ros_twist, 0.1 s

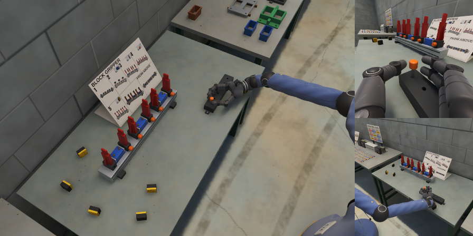R 898 -444 82, 37 92 -11, 93 -38 0, 35, tips 0 -29 176, 15 28 178, -15 28 178. Base. Camera 299 433 1379, 41 -41 -82, -70 -71 0

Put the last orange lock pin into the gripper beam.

twist: {linear: {x: -0.005, y: -0.001, z: -0.003}, angular: {x: 0.00, y: 0.00, z: 0.00}}
gripper: {position: 0.027}
thumb: {thumb_x: 0.000, thumb_y: 0.019, thumb_z: 0.000}
index: {index_x: 0.000, index_y: -0.028, index_z: 0.000}
middle: {middle_x: 0.000, middle_y: -0.017, middle_z: 0.000}
cmd_vel: {linear: {x: 0.000, y: 0.000}, angular: {z: 0.00}}
